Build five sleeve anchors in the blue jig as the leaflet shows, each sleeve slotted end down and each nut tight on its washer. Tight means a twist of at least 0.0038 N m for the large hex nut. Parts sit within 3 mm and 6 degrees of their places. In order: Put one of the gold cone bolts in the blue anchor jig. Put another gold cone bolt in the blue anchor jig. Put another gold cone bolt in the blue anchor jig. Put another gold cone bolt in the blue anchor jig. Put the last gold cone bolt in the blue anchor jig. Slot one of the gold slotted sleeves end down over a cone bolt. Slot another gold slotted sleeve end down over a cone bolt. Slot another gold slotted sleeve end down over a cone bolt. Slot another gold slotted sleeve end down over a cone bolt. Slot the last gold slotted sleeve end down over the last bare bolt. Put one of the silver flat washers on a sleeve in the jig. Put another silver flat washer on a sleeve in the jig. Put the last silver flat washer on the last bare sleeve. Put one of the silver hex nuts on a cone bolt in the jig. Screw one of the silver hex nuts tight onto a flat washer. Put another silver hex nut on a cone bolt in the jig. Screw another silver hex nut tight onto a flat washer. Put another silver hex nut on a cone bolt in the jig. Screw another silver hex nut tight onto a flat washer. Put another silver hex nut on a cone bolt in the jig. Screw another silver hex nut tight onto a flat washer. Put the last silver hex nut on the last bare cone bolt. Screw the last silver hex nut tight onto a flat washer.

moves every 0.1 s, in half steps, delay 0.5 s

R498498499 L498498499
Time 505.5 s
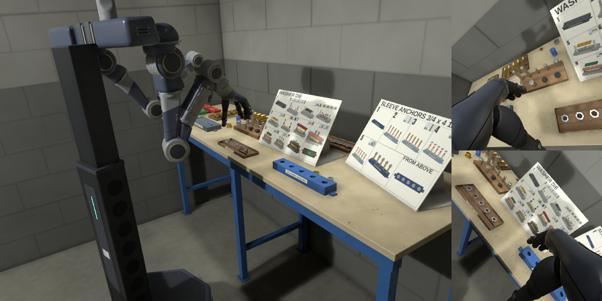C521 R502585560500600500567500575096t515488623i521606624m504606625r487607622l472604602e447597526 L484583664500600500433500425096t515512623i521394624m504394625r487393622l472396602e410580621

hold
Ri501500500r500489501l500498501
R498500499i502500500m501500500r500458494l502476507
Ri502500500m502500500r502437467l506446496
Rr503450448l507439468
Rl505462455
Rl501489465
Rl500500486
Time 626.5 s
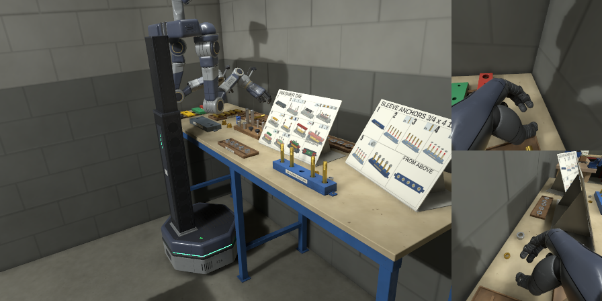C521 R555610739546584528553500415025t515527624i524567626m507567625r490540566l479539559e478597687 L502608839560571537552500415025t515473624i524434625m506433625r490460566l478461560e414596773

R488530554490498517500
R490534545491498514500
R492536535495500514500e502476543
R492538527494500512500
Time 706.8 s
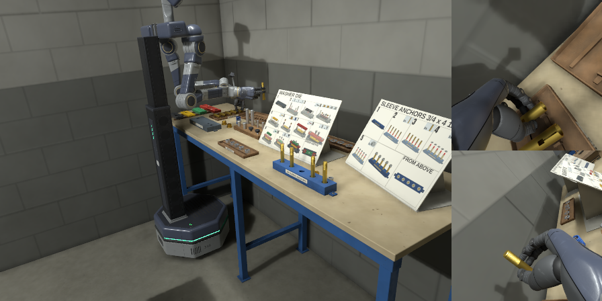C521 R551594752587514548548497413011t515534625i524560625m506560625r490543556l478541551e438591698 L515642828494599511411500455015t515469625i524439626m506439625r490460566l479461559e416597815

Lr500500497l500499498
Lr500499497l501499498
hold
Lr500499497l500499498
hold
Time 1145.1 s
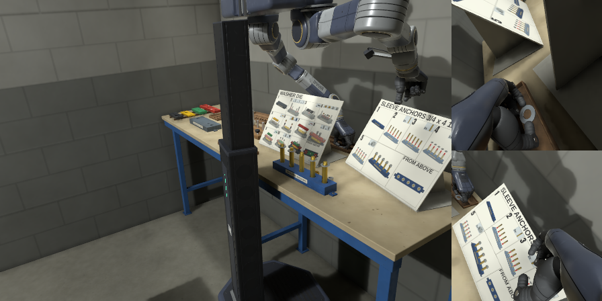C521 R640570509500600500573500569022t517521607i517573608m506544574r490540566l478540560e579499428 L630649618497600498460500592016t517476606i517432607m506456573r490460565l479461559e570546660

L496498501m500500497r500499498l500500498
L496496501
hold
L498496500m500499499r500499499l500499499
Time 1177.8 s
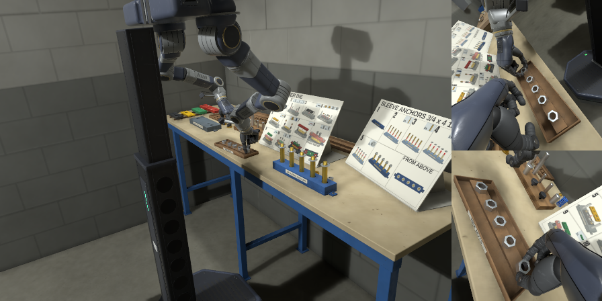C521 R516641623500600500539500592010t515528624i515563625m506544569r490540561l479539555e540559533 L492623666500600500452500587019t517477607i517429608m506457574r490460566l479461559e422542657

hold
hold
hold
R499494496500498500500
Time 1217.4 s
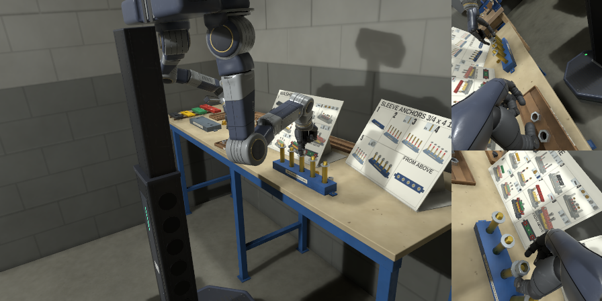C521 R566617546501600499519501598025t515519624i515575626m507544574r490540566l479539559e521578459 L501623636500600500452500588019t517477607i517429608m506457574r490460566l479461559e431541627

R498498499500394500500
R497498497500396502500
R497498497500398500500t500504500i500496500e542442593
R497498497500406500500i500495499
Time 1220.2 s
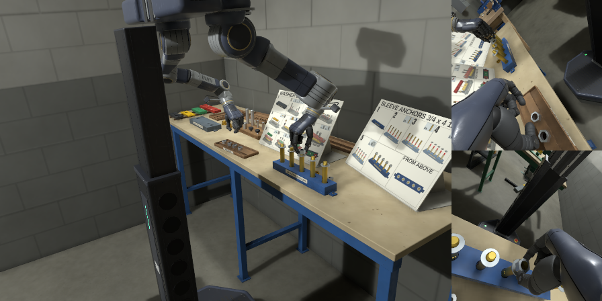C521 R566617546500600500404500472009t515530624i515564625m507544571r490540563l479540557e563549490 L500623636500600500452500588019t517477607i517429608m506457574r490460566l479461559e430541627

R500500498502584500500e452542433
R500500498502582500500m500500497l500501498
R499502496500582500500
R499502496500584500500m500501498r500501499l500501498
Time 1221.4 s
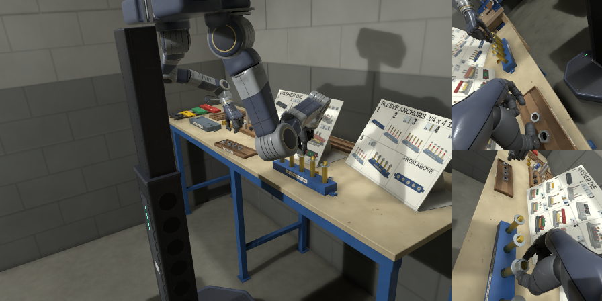C521 R566617546501600500498500600009t515530624i516564625m507545563r490542557l478542551e529575457 L500623636500600500452500588019t517477607i517429608m506457574r490460566l479461559e430541627

R497502495500560500500e478498513
R497504495498554499500e485498516
R499504494498550500500e463494544
R497502497498544500500t501507499i500493498
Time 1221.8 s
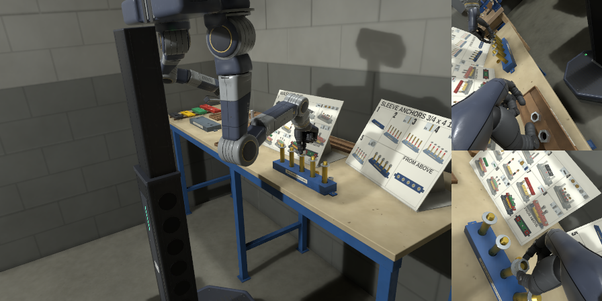C521 R567617546500600500564500577009t515530624i516564625m507545563r490542556l478542551e499581470 L500623636500600500452500588019t517477607i517429608m506457574r490460566l479461559e430541627

R496502499500526500500t500502499i500498499
R498502499500508500500t500499500i500501500
Rt500498500i501502500
Rt500497500i500503500
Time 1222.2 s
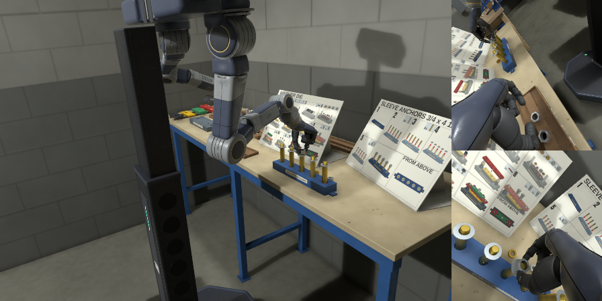C521 R567617546501600500588499547009t515530624i516564625m507545563r490542556l478542551e494581473 L501623636500600500452500588019t517477607i517429608m506457574r490460566l479461559e431541627

Rt500496500i500504500
Rt500492500i499508500m500499505r500500503l500498504
Rt500493500m500499506r500499504l500499503
Ri499505500m500500506r500498507l501498506
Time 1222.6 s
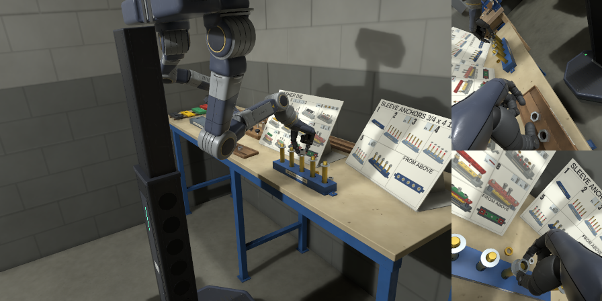C521 R566617546500600500595500532012t515528624i516565625m507545563r490542556l478542551e488579481 L500623636500600500452500588019t517477607i517429608m506457574r490460566l479461559e431541627

Rm499500506r500499504l501499503
R499500496500496500500m499500505r500500503l500500502
R499500496500480500500m500500504r500500502l500500502
R499500496500462500500m500500502r500500502e532508460
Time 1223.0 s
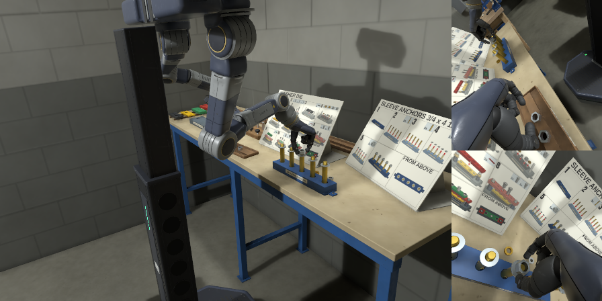C521 R567617546500600500595500532020t515522624i516572625m507544565r490542558l478541552e488579481 L501623636500600500452500588019t517477607i517429608m506457574r490460566l479461559e430541627

R499498496500452500500r500500502
R497496497500446500500r500500502l500500502
R498498499500438500500
R498498499502428500500r500499501
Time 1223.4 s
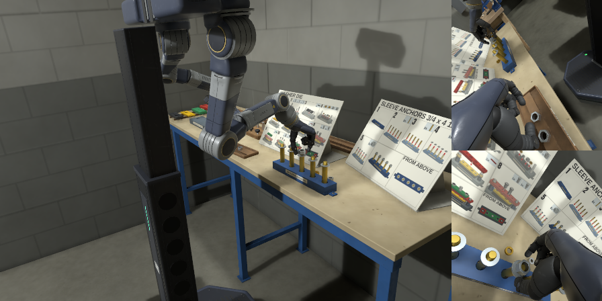C521 R566617546500600500592500538025t515519624i515575625m506544573r490541563l478540557e490580478 L500623636500600500452500588019t517477607i517429608m506457574r490460566l479461559e430541627

R500498498500418500500e596496445
R500500498500412500500
R501502494500408502500
R499500494500406502500
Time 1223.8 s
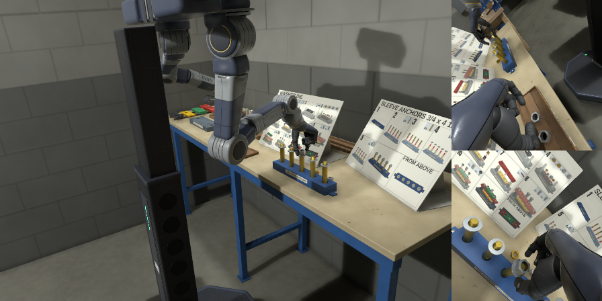C521 R566617546500600499573500568025t515519624i515575625m506544574r490541566l478539559e495581472 L501623636500600500452500588019t517477607i517429608m506457574r490460566l479461559e431541627

R497498495499404502500
R495500497499404502500
R497500497500404502500
R497500497500404502500
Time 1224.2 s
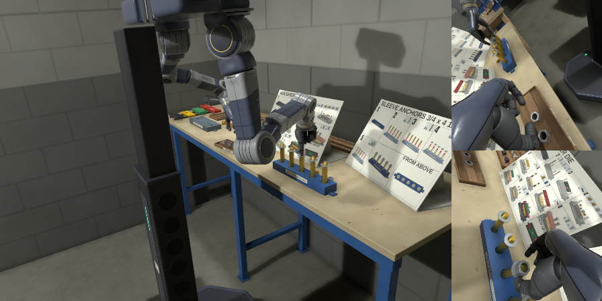C521 R566617546501600499518500598025t515519624i515575625m506544574r490540566l478539560e514579461 L500623636500600500452500588019t517477607i517429608m506457574r490460566l479461559e431541627

R497498497500404500500
R497500497500404500500
R499500496500406502500e553440586
R499498496500408500500t500503500i500496500
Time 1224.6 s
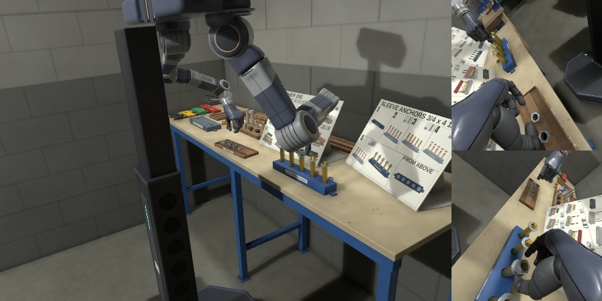C521 R566617546501600499440501580025t515519624i515575625m506544574r490540566l478539560e547566460 L501623636500600500452500588019t517477607i517429608m506457574r490460566l479461559e430541627

R499498496500416500500i500497500r500500499
R499498496500430500500t501507499i501493499m500500498r500501498l501500498
R499498496500458500500t500500501i500499500m500500501r500501500l501500500e505478540
Rt500503500i500496500m500500499r501500500l500500499
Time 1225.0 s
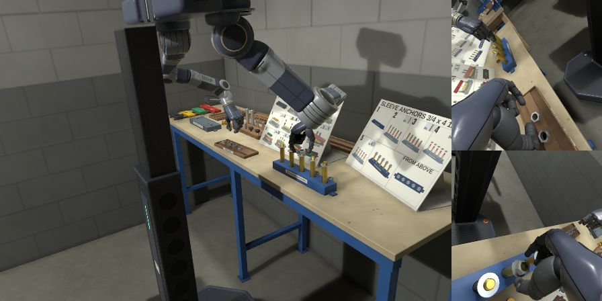C521 R565617546501600500404501528025t515519624i515575625m506544574r490540566l478539560e558557472 L501623636500600500452500588019t517477607i517429608m506457574r490460566l479461559e430541627

Rt500499501i500501501m500500501r500500501l500500501
Rt500503500i500497500
R499500496t500499500i500501500m500500501
Rt500499500
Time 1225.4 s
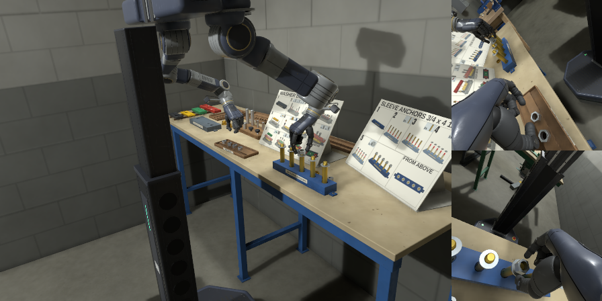C521 R566617546500600500405500470018t515524623i516570625m506544573r490540565l479539559e564548488 L500623636500600500452500588019t517477607i517429608m506457574r490460566l479461559e430541627

Rt500504500i500496500
hold
hold
Rt500504500i500495500
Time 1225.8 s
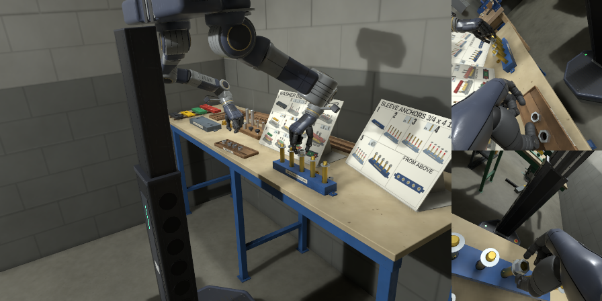C521 R566617546500600500405500468017t515524624i516569625m506543573r490541566l479539560e564547490 L500623636500600500452500588019t517477607i517429608m506457574r490460566l479461559e430541627

Rt500504500i500495500
Rt500499500i500497500
R499500496500514500500t500504499i500496499
R500500498500542500500t501509497i501493497m500500498r500500497l500500498
R500500498500566500500t501513497i501490497m500500497
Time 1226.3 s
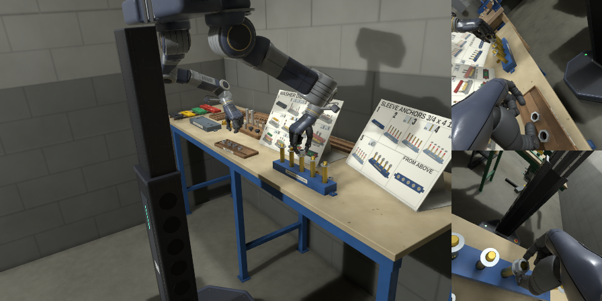C521 R566617546500600500405500468012t515527624i516566625m506543574r490541566l479539560e564547490 L500623636500600500452500588019t517477607i517429608m506457574r490460566l479461559e430541627

R499500496500578500500m500500497r500500497l501500497e488532429
R499500496501584498500i502489497m500500497r500500497
R500500498502586500500i502489497m500500497l501501498
R500500498500586500500m500500497r500500497l500500498e456542426
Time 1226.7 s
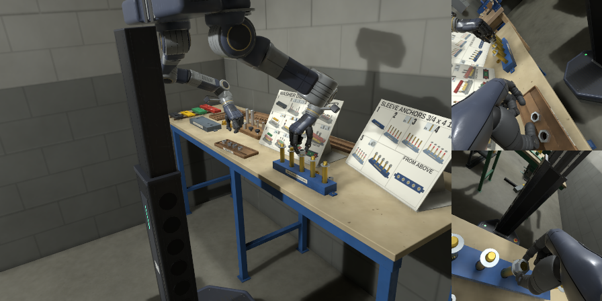C521 R566617546500600500404500472011t515527625i515564626m506543574r490541566l479539560e564547489 L500623636500600500452500588019t517477607i517429608m506457574r490460566l479461559e430541627

R500500498500586500500
R500502498500586500500m500500497r500501497l500500498
R499502496500588500500e427546449
R499502496500588500500m500500497r500501497l500501498
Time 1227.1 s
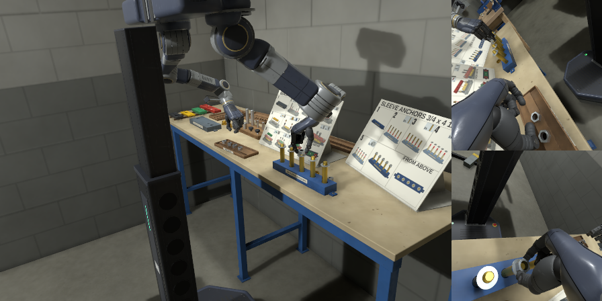C521 R566617546501600500407501536009t515529624i516563625m506544570r490540562l479540556e558557470 L501623636500600500452500588019t517477607i517429608m506457574r490460566l479461559e430541627

R499502496500586500500
R497502497500586498500m500501498r500501498l500501498
R498502499500586498500
R498502499500580500500
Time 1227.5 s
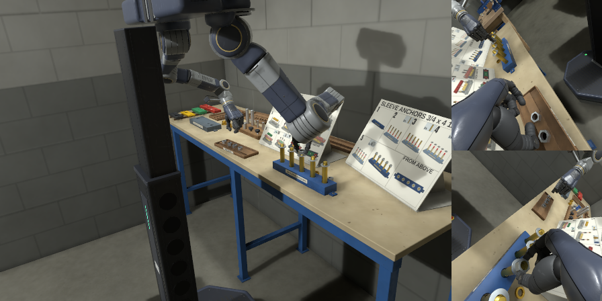C521 R566617546500600499442501582009t515529624i516563625m506544567r490541559l479540554e548565459 L500623636500600500452500588019t517477607i517429608m506457574r490460566l479461559e430541627

R497502497500572500500
R500500498500568498500
R499502496498572499500e379494596
R495502495498576500500e403478584
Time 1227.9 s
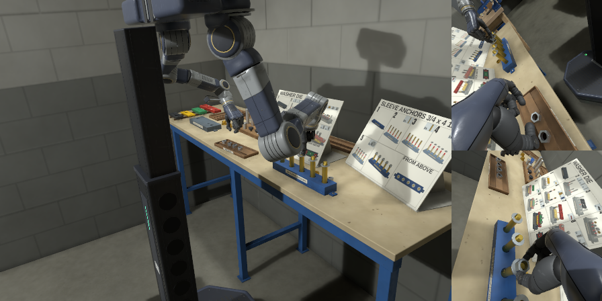C521 R566617546500600500506500600009t515530624i516563625m507544564r490542557l478541552e527575454 L500623636500600500452500588019t517477607i517429608m506457574r490460566l479461559e430541627

R494502493498572500500e410468591
R495502495498562500500t501508498i501492498m500500499r500501500
R495502497498536499500t500503499i500497499m500500499
R495502497498512499500t500499500i500501500m500500501r500499500
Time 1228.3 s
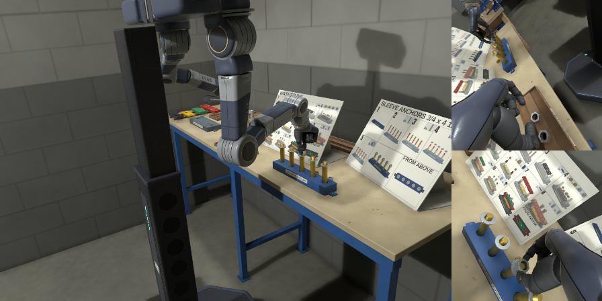C521 R567617546500600501566499575009t515530624i516563625m507545563r490542556l478541551e492580475 L500623636500600500452500588019t517477607i517429608m506457574r490460566l479461559e430541627

Rt500498500i500502500m500500501r500499500
R497502497t500497500i500503500
Rt500496500i500504500
Rt500491500i500509500m500499504r500500503l500500503
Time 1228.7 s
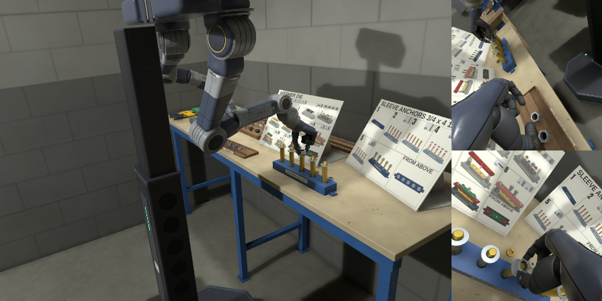C521 R567617546500600501593500537009t515530624i516564625m507545563r490542556l478541551e479575490 L500623636500600500452500588019t517477607i517429608m506457574r490460566l479461559e431541627

Rm500499507r500499503l500499503
Rt500495500m500499507r500499507l500499504
Rm500500506l501499504
Rl500500503
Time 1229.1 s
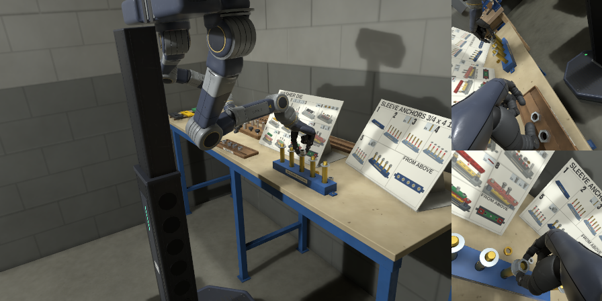C521 R567617546501600500595499532013t515527624i516566626m507545564r490542556l478541551e478574491 L501623636500600500452500588019t517477607i517429608m506457574r490460566l479461559e430541627

Rr500500502l500500502e512506489
Rm500500501r500500502l500500502e521514477
Rl501499502e526516471
R499500496500482500500e538518458
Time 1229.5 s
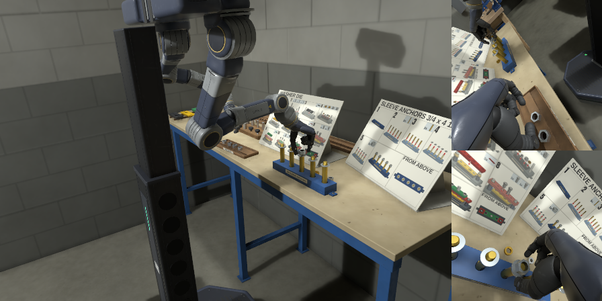C521 R566617546501600500595499532025t515519624i516575626m507543570r491541560l478540554e478574491 L500623636500600500452500588019t517477607i517429608m506457574r490460566l479461559e430541627

R500500498500452502500r500500501
R499500496500430502500
R499498496500420500500
R500496500500414500500i499500500
